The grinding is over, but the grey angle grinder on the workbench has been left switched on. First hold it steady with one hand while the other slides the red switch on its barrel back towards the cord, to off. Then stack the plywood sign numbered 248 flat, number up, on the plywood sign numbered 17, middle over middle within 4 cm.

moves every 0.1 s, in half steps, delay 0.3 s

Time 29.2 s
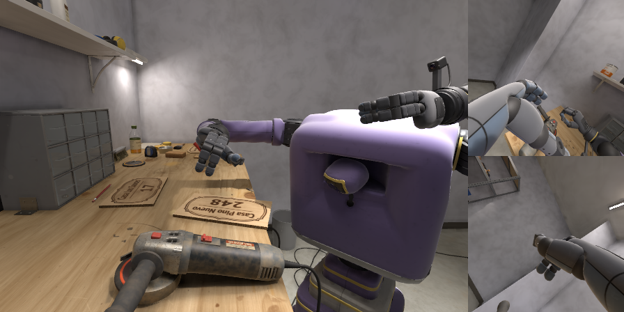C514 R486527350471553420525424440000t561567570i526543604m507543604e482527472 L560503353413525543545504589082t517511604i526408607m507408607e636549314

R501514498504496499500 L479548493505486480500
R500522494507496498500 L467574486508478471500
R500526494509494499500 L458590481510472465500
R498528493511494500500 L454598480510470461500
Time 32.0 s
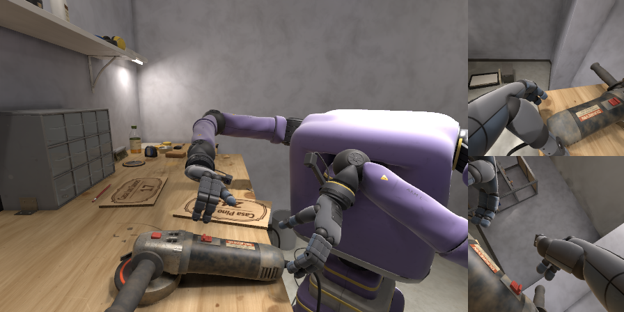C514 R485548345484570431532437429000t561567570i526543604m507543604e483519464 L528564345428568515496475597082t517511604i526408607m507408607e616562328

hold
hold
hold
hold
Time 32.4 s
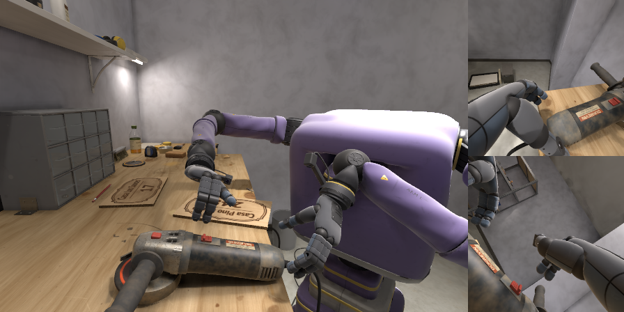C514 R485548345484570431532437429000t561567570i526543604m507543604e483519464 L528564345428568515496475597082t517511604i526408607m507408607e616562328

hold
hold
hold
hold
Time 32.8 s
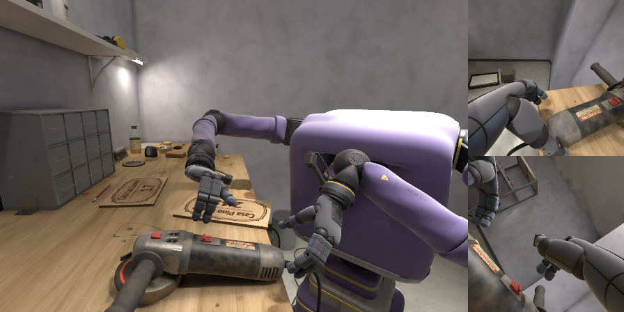C514 R485548345484570431532437429000t561567570i526543604m507543604e483519464 L528564345428568515496475597082t517511604i526408607m507408607e616562328

hold
hold
hold
hold
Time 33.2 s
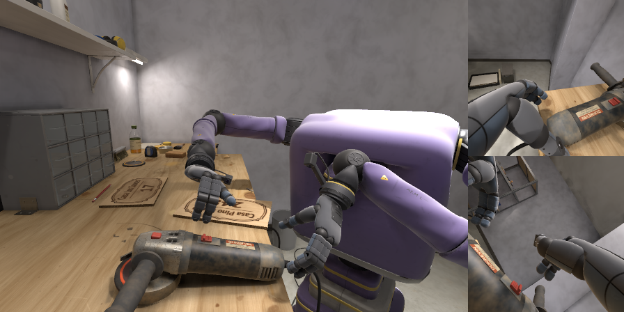C514 R485548345484570431532437429000t561567570i526543604m507543604e483519464 L528564345428568515496475597082t517511604i526408607m507408607e616562328

hold
hold
hold
hold
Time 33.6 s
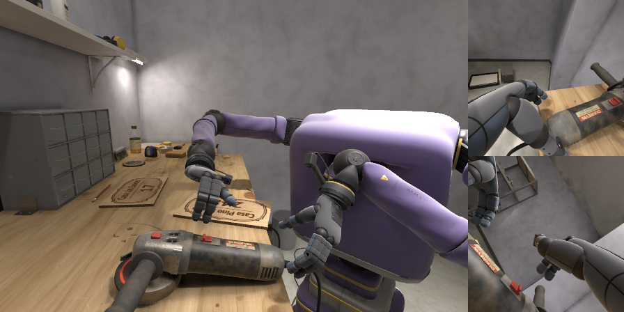C514 R485548345484570431532437429000t561567570i526543604m507543604e483519464 L528564345428568515496475597082t517511604i526408607m507408607e616562328

hold
hold
hold
hold
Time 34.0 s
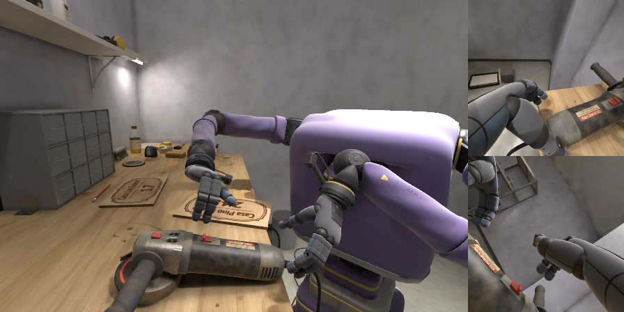C514 R485548345484570431532437429000t561567570i526543604m507543604e483519464 L528564345428568515496475597082t517511604i526408607m507408607e616562328

hold
hold
hold
hold
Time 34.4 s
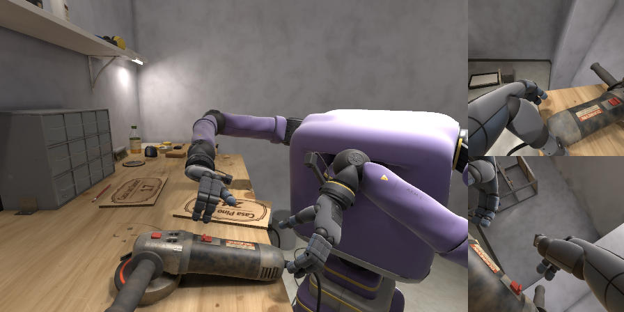C514 R485548345484570431532437429000t561567570i526543604m507543604e483519464 L528564345428568515496475597082t517511604i526408607m507408607e616562328

hold
hold
hold
hold
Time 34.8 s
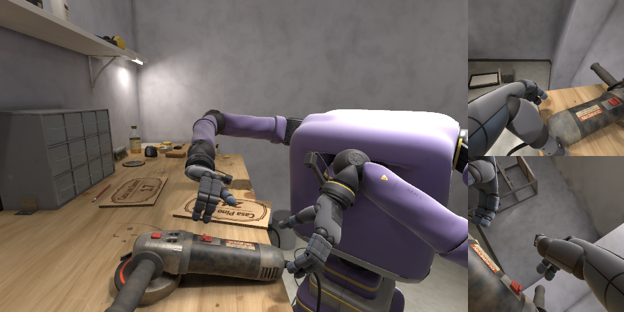C514 R485548345484570431532437429000t561567570i526543604m507543604e483519464 L528564345428568515496475597082t517511604i526408607m507408607e616562328

hold
hold
hold
hold
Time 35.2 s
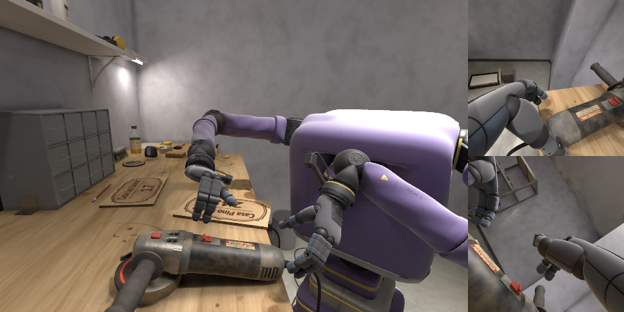C514 R485548345484570431532437429000t561567570i526543604m507543604e483519464 L528564345428568515496475597082t517511604i526408607m507408607e616562328

hold
hold
hold
hold
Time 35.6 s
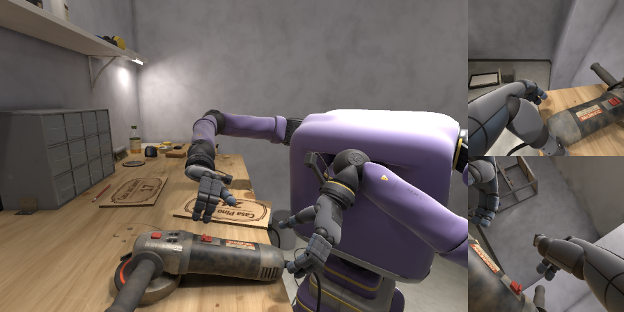C514 R485548345484570431532437429000t561567570i526543604m507543604e483519464 L528564345428568515496475597082t517511604i526408607m507408607e616562328

hold
hold
hold
hold
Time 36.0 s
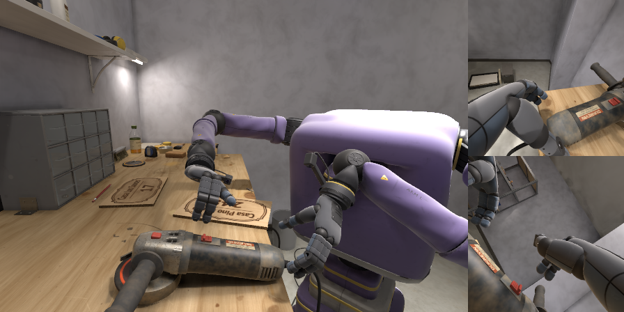C514 R485548345484570431532437429000t561567570i526543604m507543604e483519464 L528564345428568515496475597082t517511604i526408607m507408607e616562328

hold
hold
hold
hold
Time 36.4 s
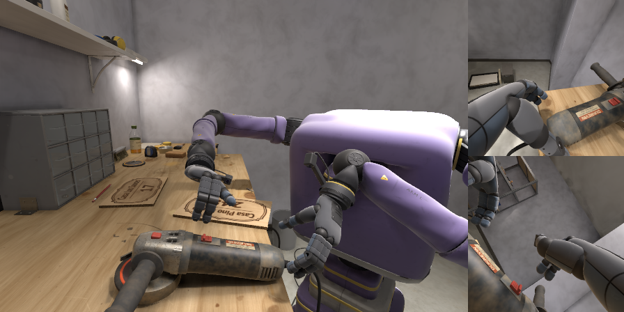C514 R485548345484570431532437429000t561567570i526543604m507543604e483519464 L528564345428568515496475597082t517511604i526408607m507408607e616562328

hold
hold
hold
hold
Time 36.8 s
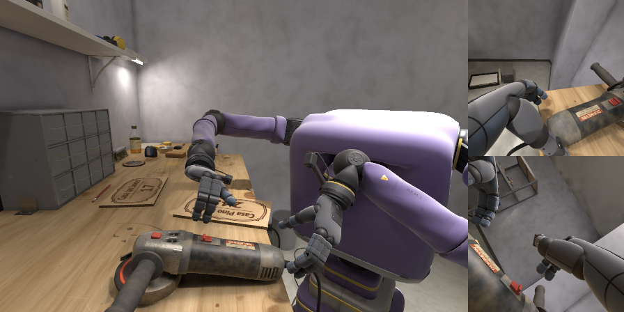C514 R485548345484570431532437429000t561567570i526543604m507543604e483519464 L528564345428568515496475597082t517511604i526408607m507408607e616562328

hold
hold
hold
hold
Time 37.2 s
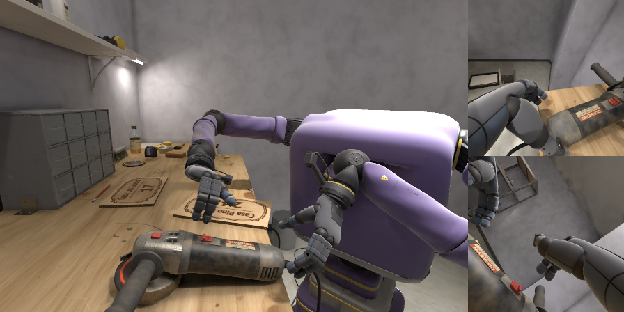C514 R485548345484570431532437429000t561567570i526543604m507543604e483519464 L528564345428568515496475597082t517511604i526408607m507408607e616562328

hold
hold
hold
hold
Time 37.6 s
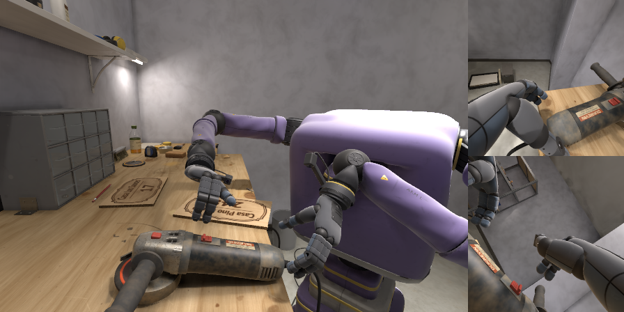C514 R485548345484570431532437429000t561567570i526543604m507543604e483519464 L528564345428568515496475597082t517511604i526408607m507408607e616562328

hold
hold
hold
hold
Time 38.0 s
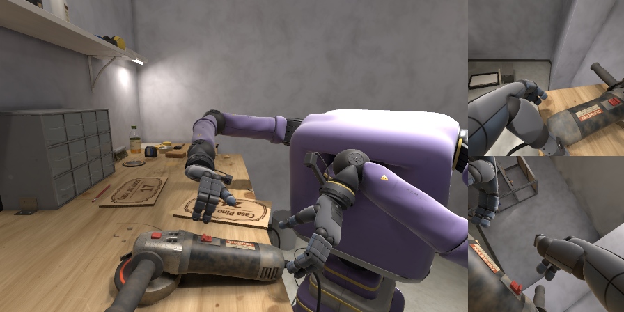C514 R485548345484570431532437429000t561567570i526543604m507543604e483519464 L528564345428568515496475597082t517511604i526408607m507408607e616562328

hold
hold
hold
hold
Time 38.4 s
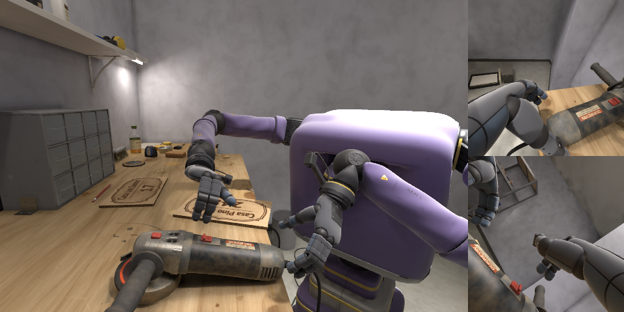C514 R485548345484570431532437429000t561567570i526543604m507543604e483519464 L528564345428568515496475597082t517511604i526408607m507408607e616562328

hold
hold
hold
hold
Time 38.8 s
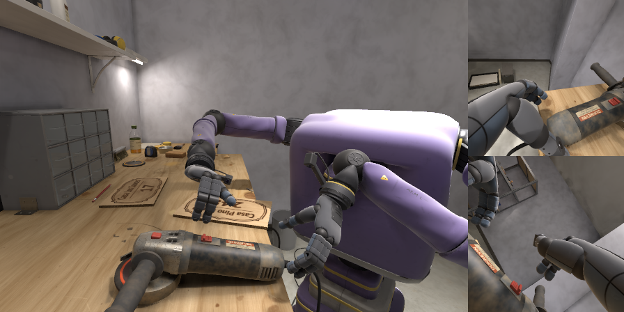C514 R485548345484570431532437429000t561567570i526543604m507543604e483519464 L528564345428568515496475597082t517511604i526408607m507408607e616562328

hold
hold
hold
hold
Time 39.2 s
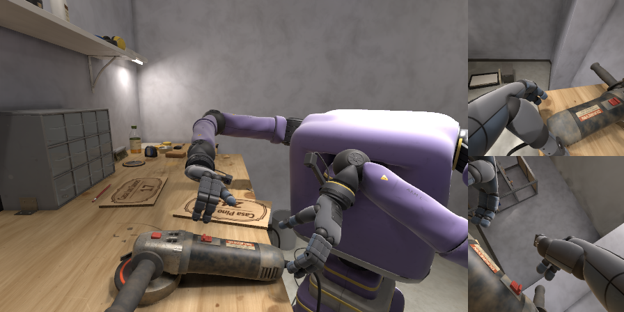C514 R485548345484570431532437429000t561567570i526543604m507543604e483519464 L528564345428568515496475597082t517511604i526408607m507408607e616562328

hold
hold
hold
hold
